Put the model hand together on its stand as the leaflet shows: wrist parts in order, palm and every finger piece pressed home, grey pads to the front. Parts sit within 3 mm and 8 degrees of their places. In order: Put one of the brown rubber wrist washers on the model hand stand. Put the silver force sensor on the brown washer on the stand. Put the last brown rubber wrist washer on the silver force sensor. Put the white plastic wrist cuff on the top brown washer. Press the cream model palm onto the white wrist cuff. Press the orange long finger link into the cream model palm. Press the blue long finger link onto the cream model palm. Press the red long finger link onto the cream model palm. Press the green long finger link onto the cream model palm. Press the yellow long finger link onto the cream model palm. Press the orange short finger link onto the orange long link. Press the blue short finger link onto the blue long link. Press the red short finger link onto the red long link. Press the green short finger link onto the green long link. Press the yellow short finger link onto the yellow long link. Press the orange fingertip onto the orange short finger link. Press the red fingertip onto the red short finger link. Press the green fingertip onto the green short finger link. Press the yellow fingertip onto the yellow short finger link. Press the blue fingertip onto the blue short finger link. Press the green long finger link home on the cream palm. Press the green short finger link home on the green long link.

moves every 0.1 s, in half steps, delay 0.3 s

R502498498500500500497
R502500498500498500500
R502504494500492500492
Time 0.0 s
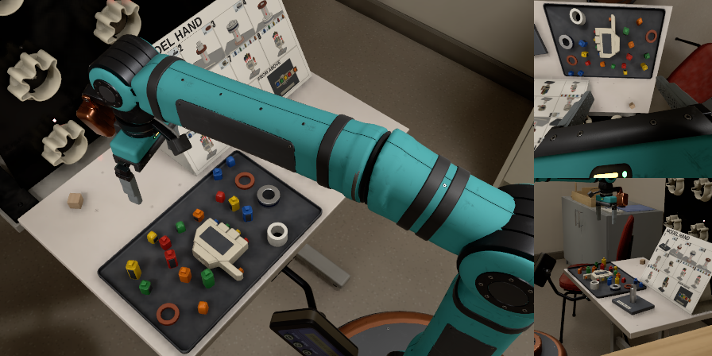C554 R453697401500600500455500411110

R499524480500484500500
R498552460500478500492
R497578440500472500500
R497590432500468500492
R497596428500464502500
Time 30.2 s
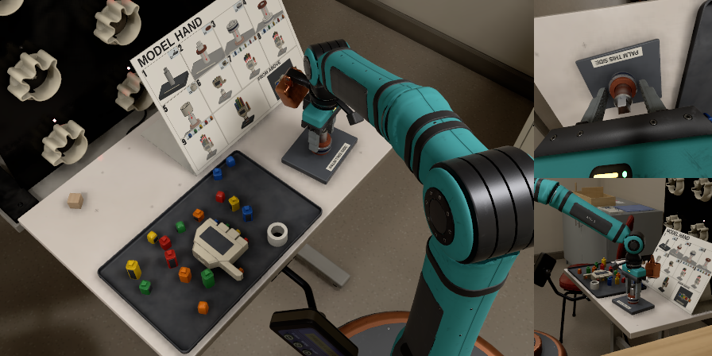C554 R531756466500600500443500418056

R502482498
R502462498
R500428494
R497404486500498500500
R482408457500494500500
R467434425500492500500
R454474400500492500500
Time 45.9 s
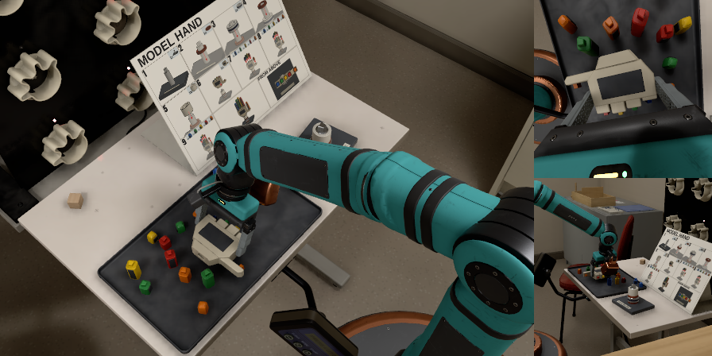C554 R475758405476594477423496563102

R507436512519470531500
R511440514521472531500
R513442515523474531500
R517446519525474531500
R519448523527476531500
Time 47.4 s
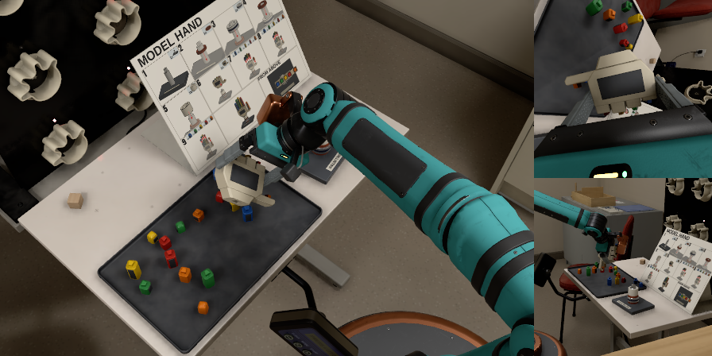C554 R488725422429571500430430488102

R561482563545494512500
R561482561546494508500
R561484561546496506500
R563482563546496504500
R563484563546496504500
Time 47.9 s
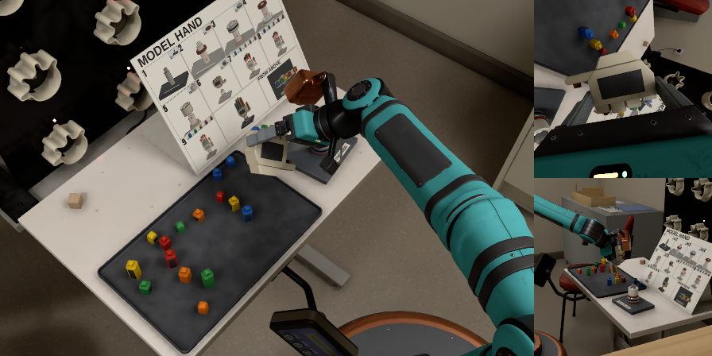C554 R501721436421559516440431460102

R561484561548496502500
R561484559548498498500
R561482557548500496500
R560484555546500494500
R558490554546500494500
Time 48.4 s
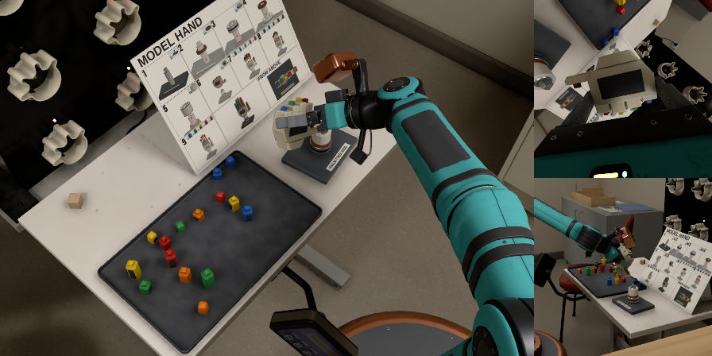C554 R515718450419548533444449435102

R552504550546498492500
R544520542546496490500
R533536531544496488500
R523548521537496486500
R512546509526496489500
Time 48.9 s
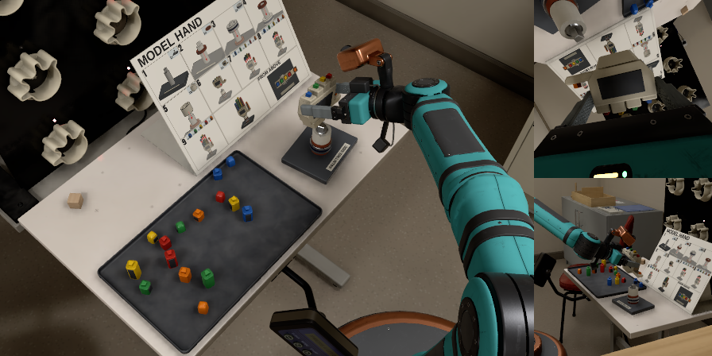C554 R527717463420538547442477421102

R506538502514498493500
R502524498
R500512498
R500504498
hold
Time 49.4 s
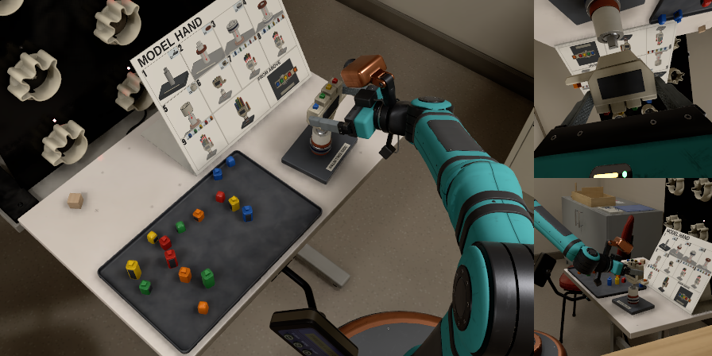C554 R531726467422533553444499417102

hold
hold
R500500496502498502500
R500502496
R500506498
R500506498502500502500
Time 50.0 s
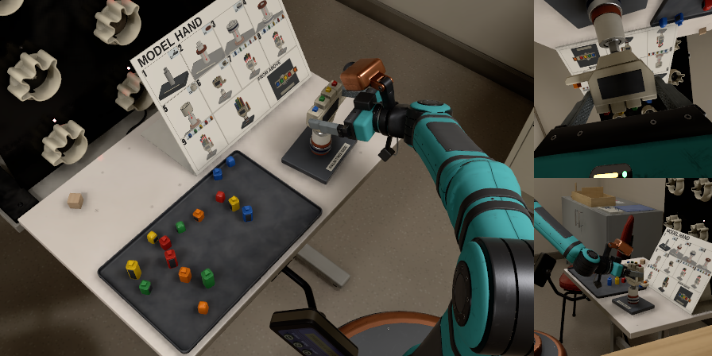C554 R531728467422533553444500417102

R500508498
R502508498
R500514498
R500514498
R500510498
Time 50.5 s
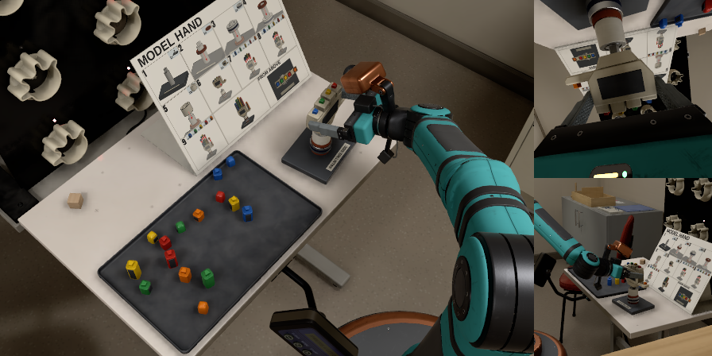C554 R531729466421531553444500417102

R500508498
R500506498
hold
R500502498
R500500498
R500498498
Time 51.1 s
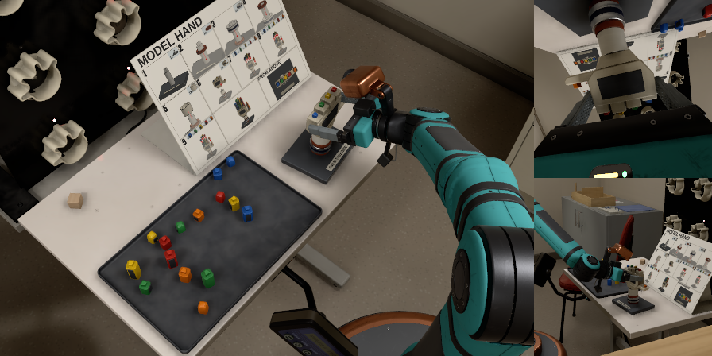C554 R531732467421532553444500417102

hold
R500496498
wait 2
R500490496
R500482496
R500474496
R500474498
R500480498
R500486498
hold
R502494498
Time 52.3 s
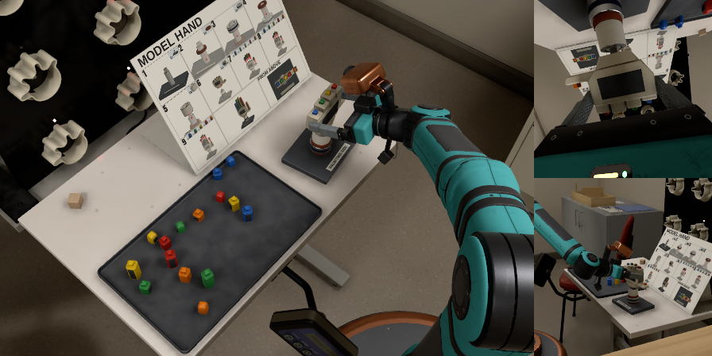C554 R531729467421532553444500417102

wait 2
R502498496
R502500496
R500504498
R500506498
R500508498
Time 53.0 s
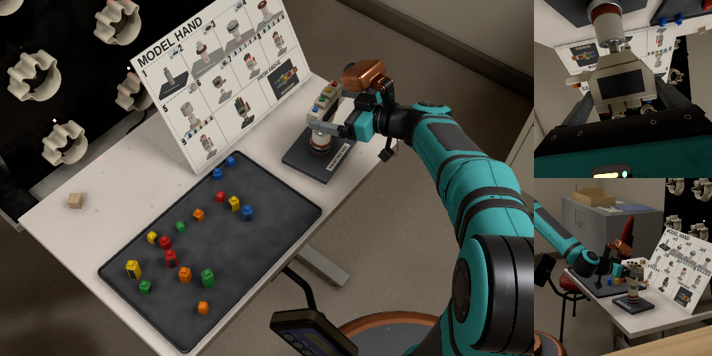C554 R531728467421532553444500417102

R502508498
R500512498
R500510498
R500510498
R500508498
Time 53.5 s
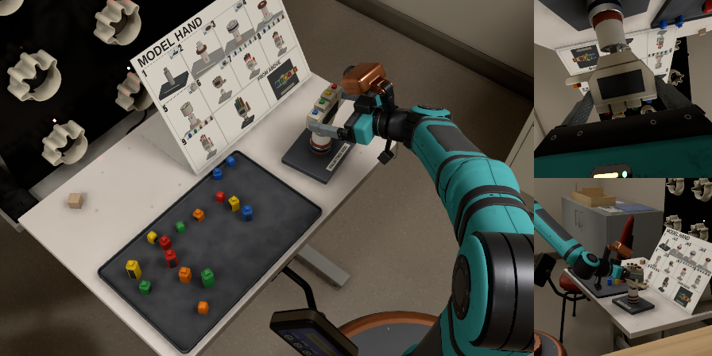C554 R531730467421531553444500417102

R500506498
R500506498
R500502498
R500500498
R500498498
R500496498
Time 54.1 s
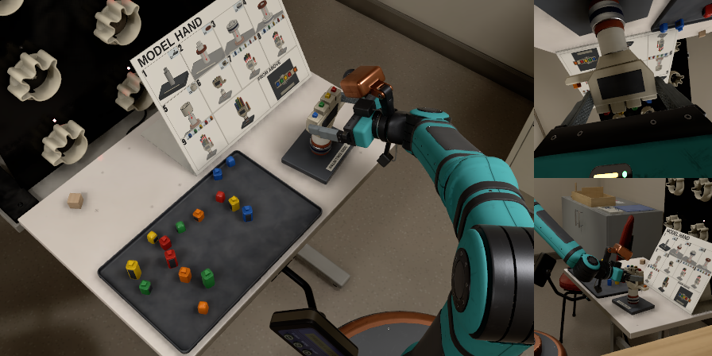C554 R531732467421531553444500417102

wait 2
R500488498
R500482498
R500474498
R500474498
R500480498
R500486498
R502492496
R502494496
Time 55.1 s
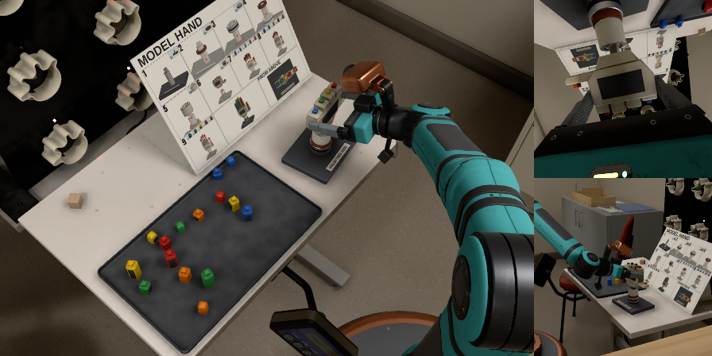C554 R531729467421532553444500417102

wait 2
R500498498
R502500500500500502500
R502504500
R502506498
R500508496
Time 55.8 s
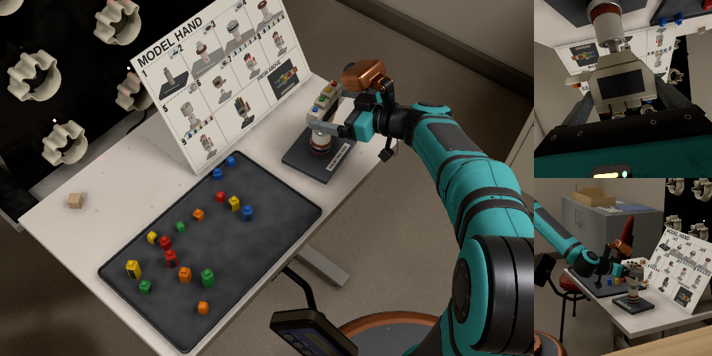C554 R531728467421532553444500417102

R500510496
R500512498
R500510498
R500508498
R500508498
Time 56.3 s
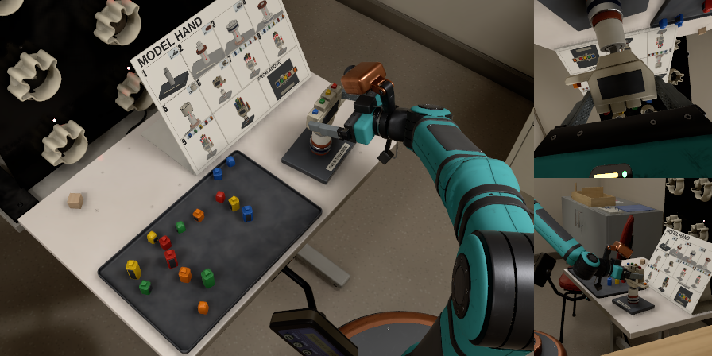C554 R531730467421531553444500417102

R500508498
R500508498
R500504498
R500500498
R500498498
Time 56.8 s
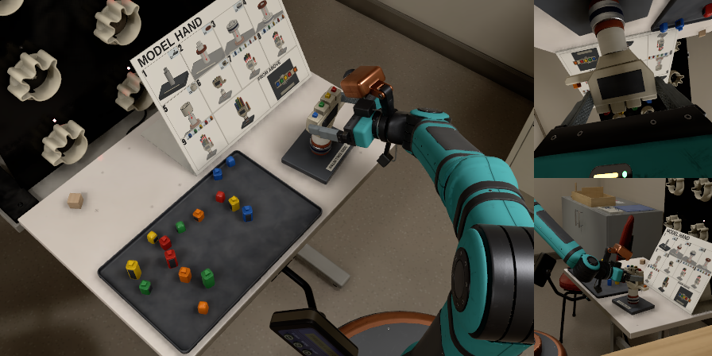C554 R531732467421531553444500417102

R500496498
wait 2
R500490498
R498482498
R498474498
R500474496
R500478496
hold
R502490498
hold
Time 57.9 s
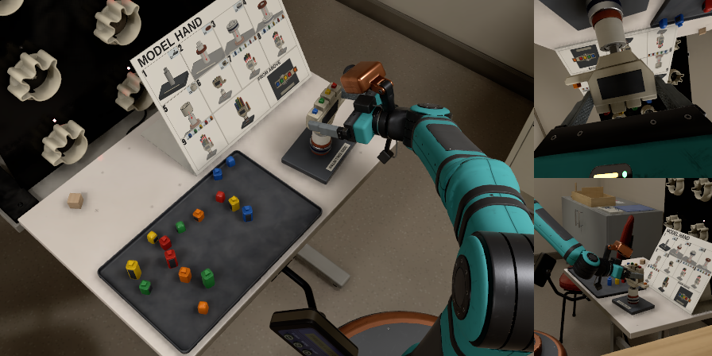C554 R531729467421531553444500417102

hold
hold
R500500498
R502502498
R502504498
R502506498
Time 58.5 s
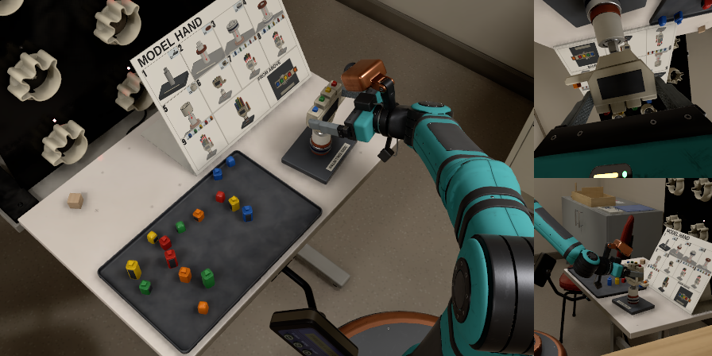C554 R531728467421531553444499417102

R500508498
R500510498
R500510498
R500510498
R500510498
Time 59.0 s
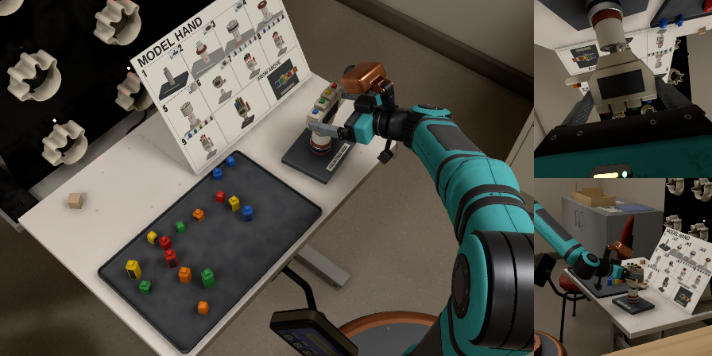C554 R531730467421531553444499417102

R500508498
R500508498
R500508498
R500504498
R500500498
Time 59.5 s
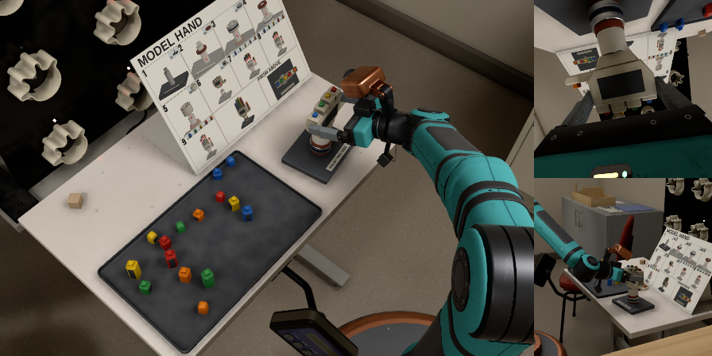C554 R531732467421531553444500417102

R500498498
R500496498
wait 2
R500488498
R500482498
R500474498
R500474496
R502480496
R502486496
R502492498
hold
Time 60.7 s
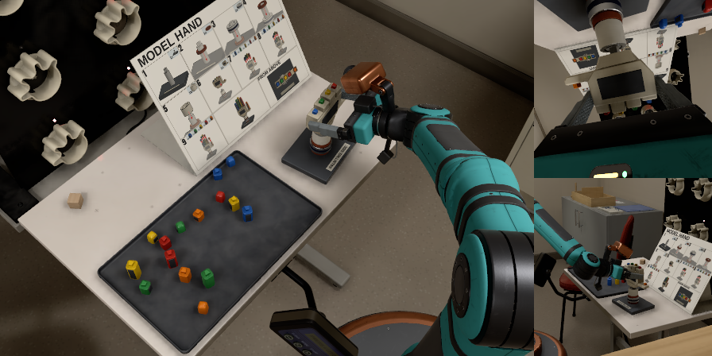C554 R531729467421531553444499417102

hold
R500498498502502502500
R500500498
R500504498
R502506498
R502508498
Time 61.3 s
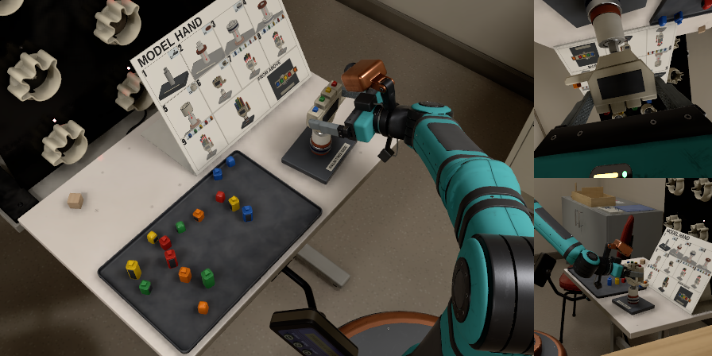C554 R531728467421531553444499417102

R502508498
R500512498
R500510498
R500510498
R500510498
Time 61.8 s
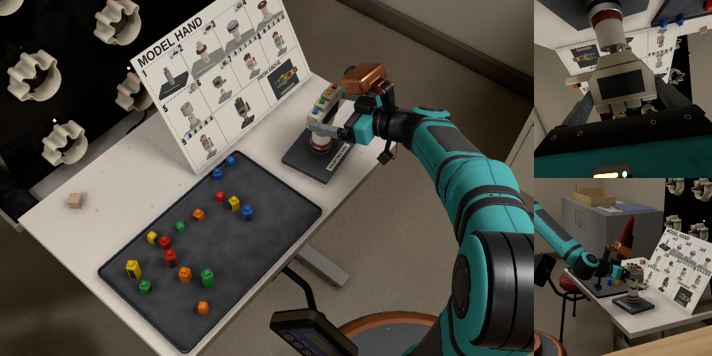C554 R531730467421530554444500417102

R500508498
R500508498
R500504498
R500500498
R500496498
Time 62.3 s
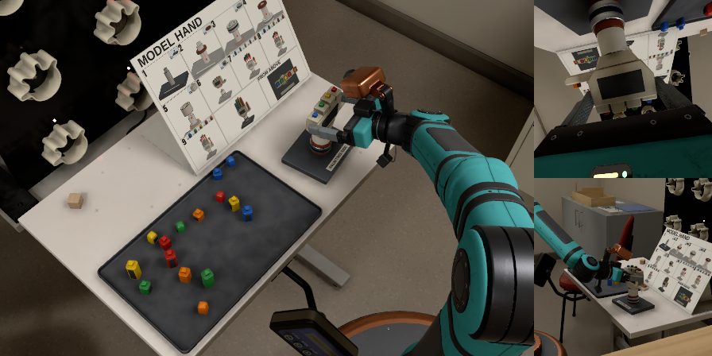C554 R531732467421530554444500417102

hold
hold
hold
R500496498500500500514
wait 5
R500482498
R500462498
R502428498
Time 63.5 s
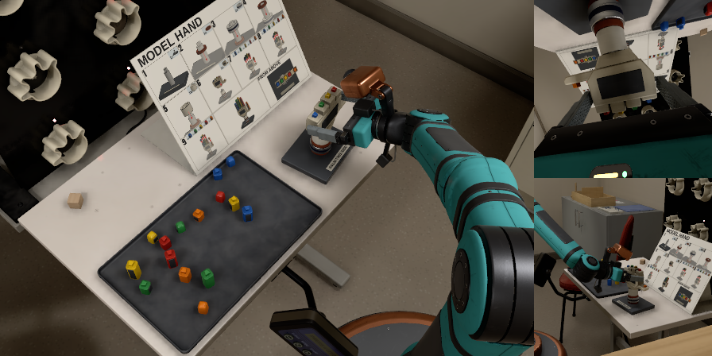C554 R531732467421530554444500417110

R502402498
R502380496
R500372494500500500500
R495372488496498496500
R485382477492494490491
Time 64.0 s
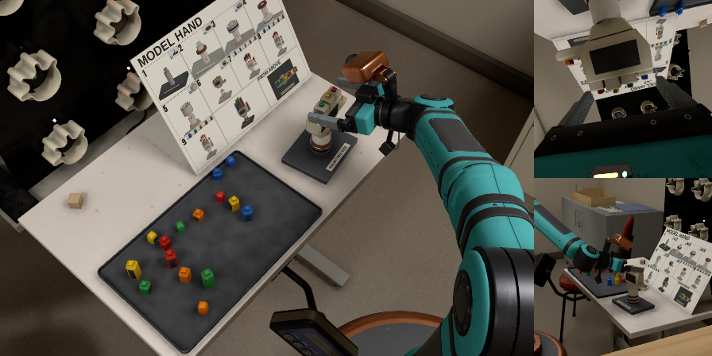C554 R531719467421530554444500417110

R460426452483490485500
R437476429475486483493
R420520413469484481500
R416542410467482481493
R416552408467482479500
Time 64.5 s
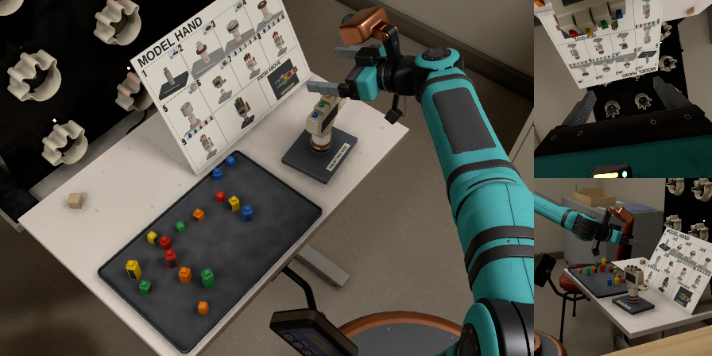C554 R526697461422539548447497415094

R418556407469480477493
R418556407471480475500
R418558405473480473493
R418558405475482471500
R420560405477482469493
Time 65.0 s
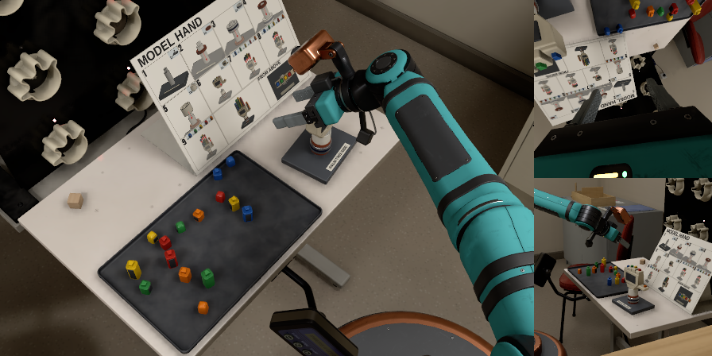C554 R508706442425561526457484411080

R422558405479480467500
R424556407481480467493
R422556407484480465500
R422556409488482464493
R422558409492482464500
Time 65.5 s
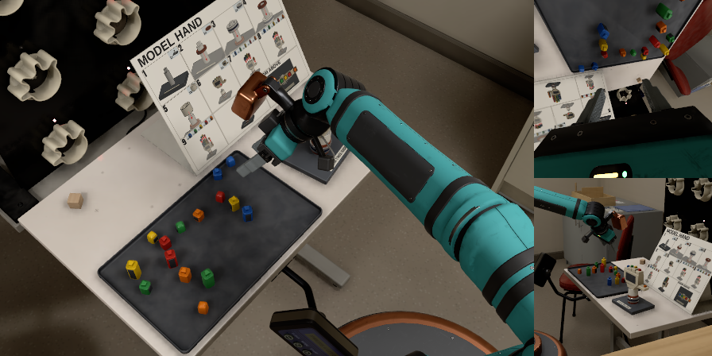C554 R490719422439579504464477409059

R424556409496482464493
R424556411500482464500
R424556413504482464492
R428564419506486464500
R437572429510490464495
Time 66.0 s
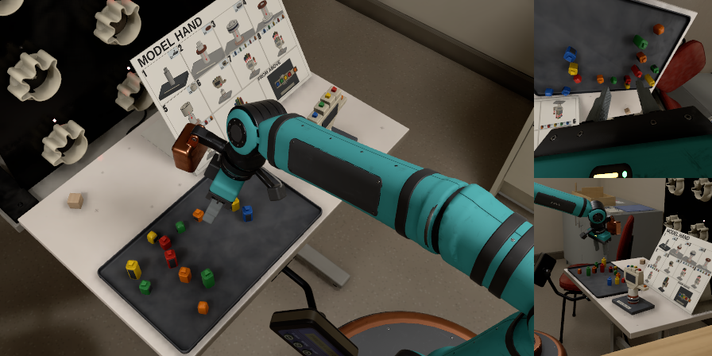C554 R473732402464593492470481406045

R458582448510496464500
R477582467511500468500
R491564484507502478500
R500542494
R502520498502500496500
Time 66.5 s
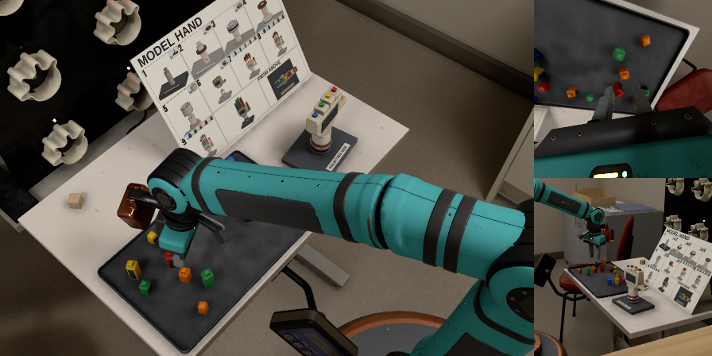C554 R459747388492600497474495404032

hold
hold
hold
hold
hold
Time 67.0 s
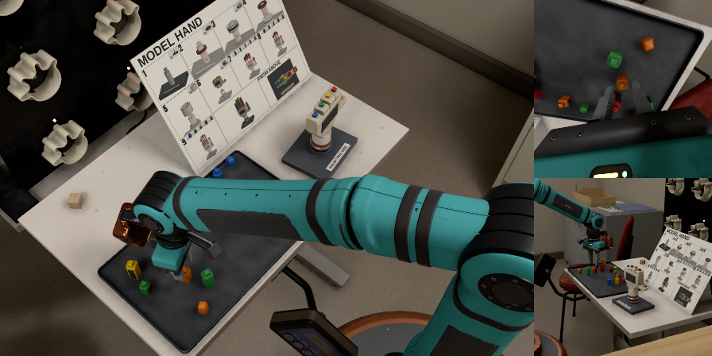C554 R459755386500600500473500404032

hold
R502498502
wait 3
R502512500
R502528500
R502538500
R500538500
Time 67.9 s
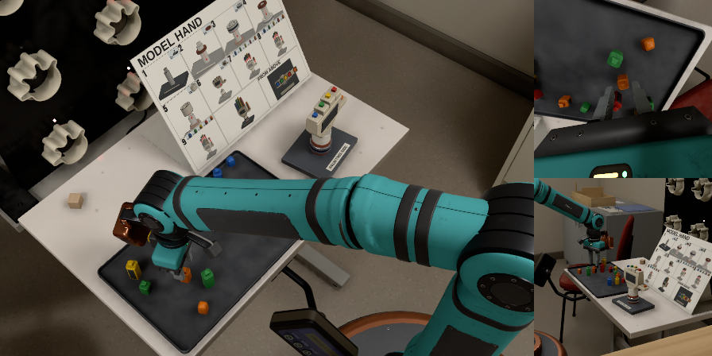C554 R459755387500600500473500404032

R502528498
R502518500
hold
hold
R500498498
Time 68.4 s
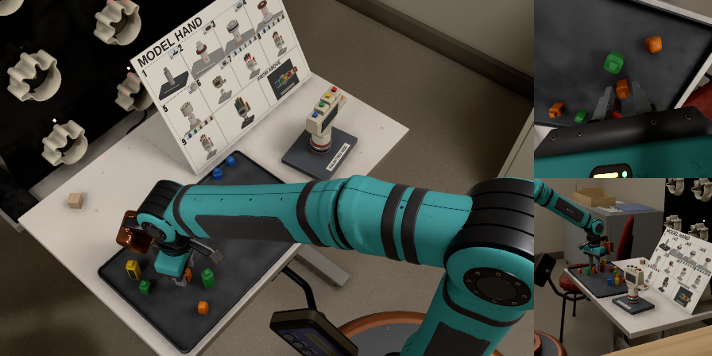C554 R459763387500600500473500404032

R500498498500500500479
hold
hold
hold
R502488500
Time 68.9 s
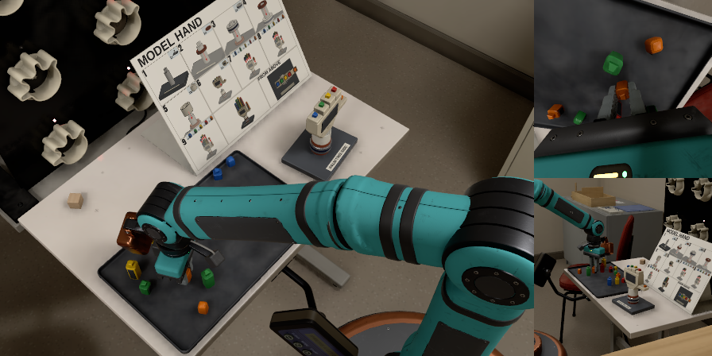C554 R459763387500600500473500404019

R502474500500502500500
R506450506500512500500
R515426515500526500500
R532414535500536500500
R550416556500542500500
R567430577500546500500
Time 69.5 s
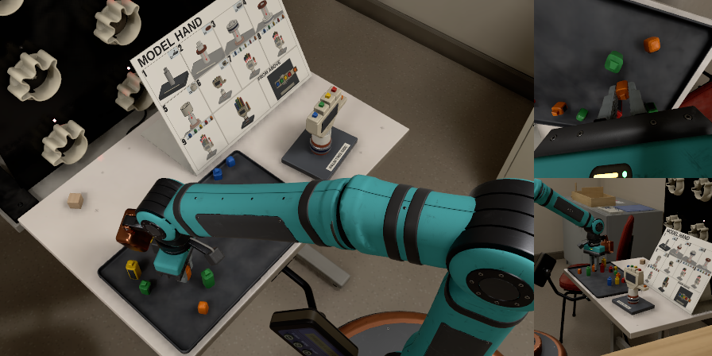C554 R459760387500600500471500404019

R580444589500546500500
R586452596502546498500
R588454598502544498500
R588456598502544498500
R586456596502544498500
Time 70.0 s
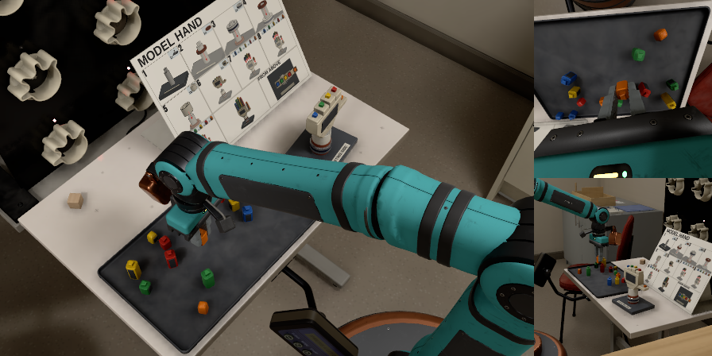C554 R470743400499600499443499418019

R586456596502544498500
R586458596502544498500
R588458596502544498500
R588458596502546498500
R588456598502546498500
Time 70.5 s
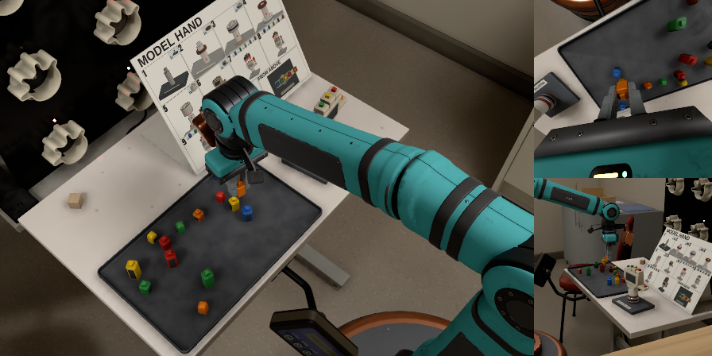C554 R488734421499600499419499442019

R586456598502544498500
R586454598500544498500
R586454598500544498500
R588454598500546498500
R588454598502544498500
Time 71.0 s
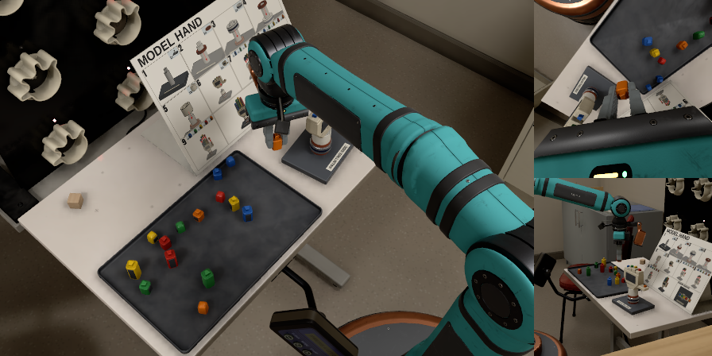C554 R507724442499600500404499473019

R588458596502544498500
R586464594502546498500
R578478587500546498500
R569498575500548498500
R557526560500546498500
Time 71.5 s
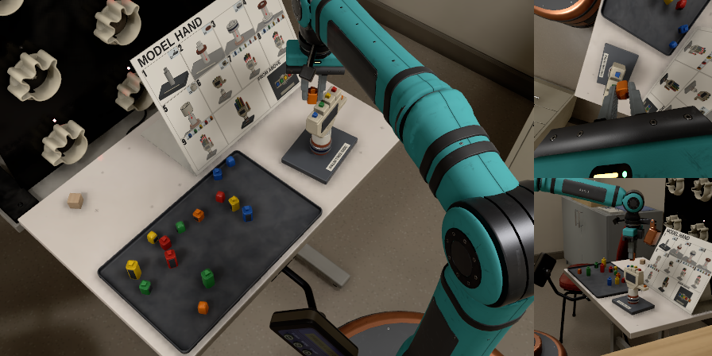C554 R526715464499600500400499507019

R542554546502548498500
R529574531502542498500
R517584517502534500500
R508576506500522500500
R502558500
